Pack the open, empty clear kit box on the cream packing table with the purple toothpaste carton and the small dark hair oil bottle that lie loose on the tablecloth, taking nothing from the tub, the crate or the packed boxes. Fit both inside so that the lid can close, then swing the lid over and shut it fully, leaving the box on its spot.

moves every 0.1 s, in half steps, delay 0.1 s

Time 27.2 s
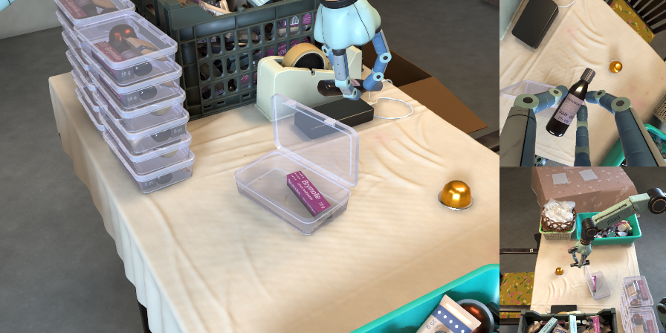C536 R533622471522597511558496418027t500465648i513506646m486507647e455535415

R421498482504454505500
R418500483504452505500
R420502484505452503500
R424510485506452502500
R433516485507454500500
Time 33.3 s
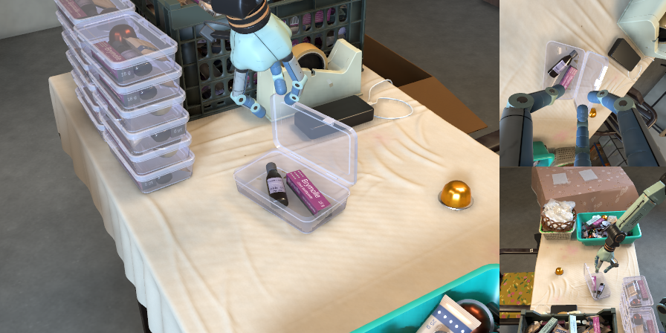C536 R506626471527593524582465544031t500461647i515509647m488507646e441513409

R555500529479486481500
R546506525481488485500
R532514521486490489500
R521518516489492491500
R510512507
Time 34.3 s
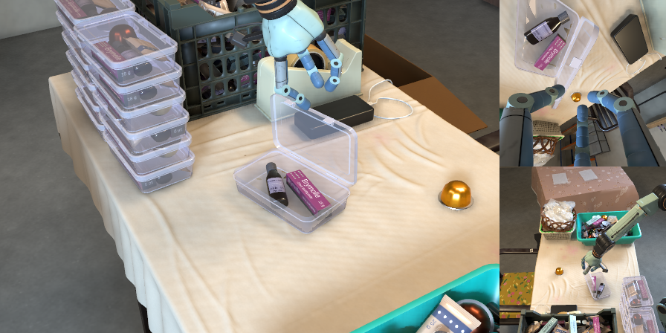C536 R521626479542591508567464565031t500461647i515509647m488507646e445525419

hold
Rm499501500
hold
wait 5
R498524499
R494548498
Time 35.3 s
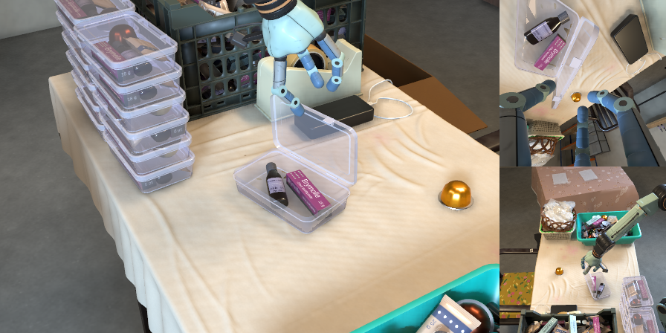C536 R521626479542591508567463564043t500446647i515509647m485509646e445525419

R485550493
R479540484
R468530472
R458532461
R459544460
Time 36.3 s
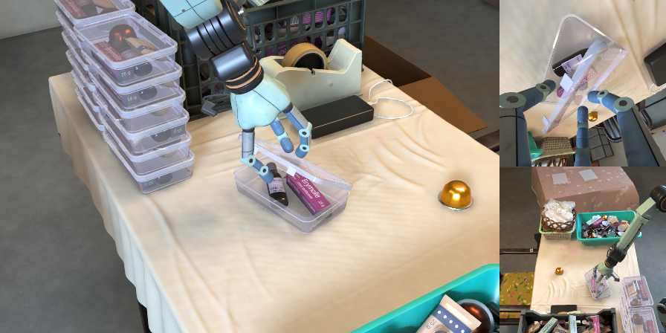C536 R509650468542591508567463565043t500446647i515509647m485509646e446527419

R471518472
R469516471
R472514473
R479516477
R489520488
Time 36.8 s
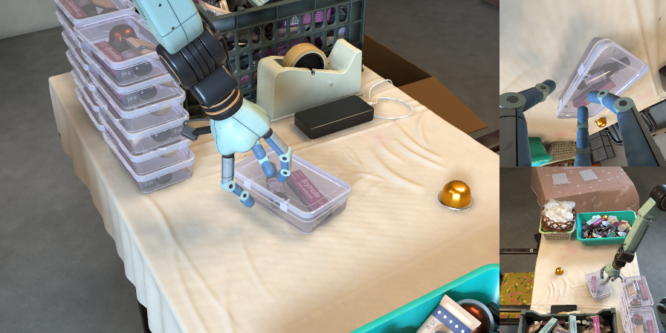C536 R500657460542591508567463565043t500446647i515509647m485509646e446526418

R495522497498500499500
R498514499i501499500
hold
Ri505497502
Ri508495502
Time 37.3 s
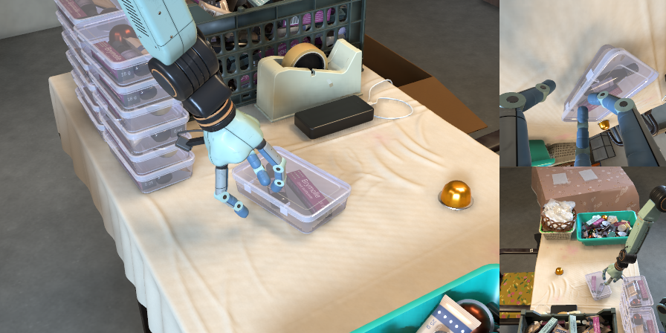C536 R498660458542590508567463565042t500446647i513510646m485509646e447527419

R501502498t500512500i521507502m485508501
R501480498501500503500t500501500i541520499m469518500
R498454496504500505500t500486500i550526497m463521501
R487432487506500506500t500471500i547527495m459524499
R475422477506498506500t500471499i528517498m468518498
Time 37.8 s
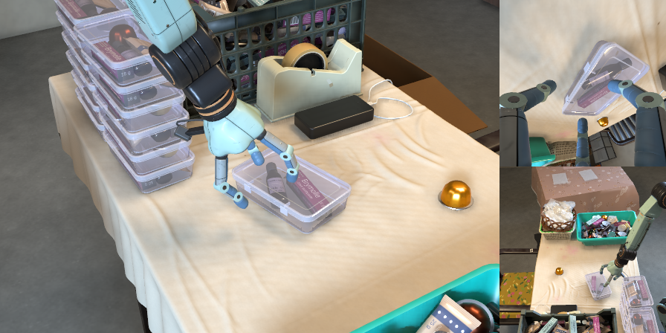C536 R498653457540591510568463564098t500442647i553529646m455526648e445524416

R466426471506498506500t500482499i512508501m480512498
R461430468506498506500
R465440470504498505500i498499502
R468448472504498505500
R474458478504500505500
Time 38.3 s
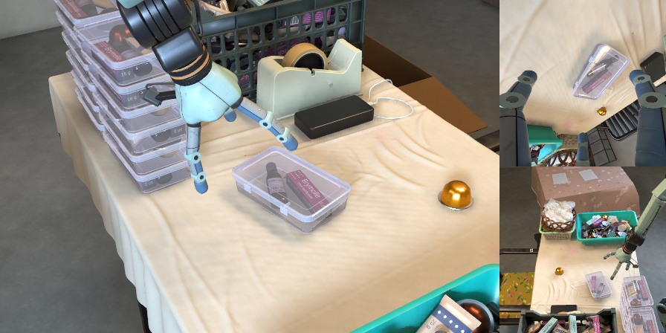C536 R490635451536592515568463563142t500418646i572541646m429541647e435506403

R479466481503500502500i499500500
R488482490
hold
R500502500499500502500
hold
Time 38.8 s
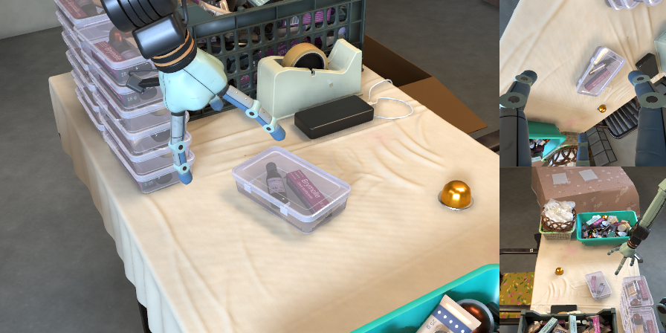C536 R485628447535592517568462563142t500418646i571541647m429541647e430500397

hold
hold
hold
hold
hold
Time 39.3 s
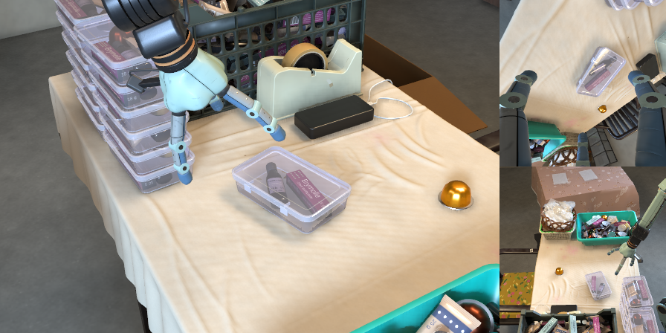C536 R485628447534592517569463563142t500418646i571541647m429541647e430500397

hold
hold
hold
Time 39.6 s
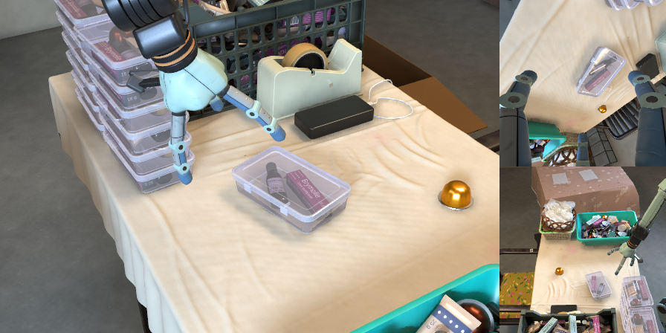C536 R485628447534592517569463563142t500418646i571541647m429541647e430500397

hold
hold
hold
hold
hold
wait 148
done
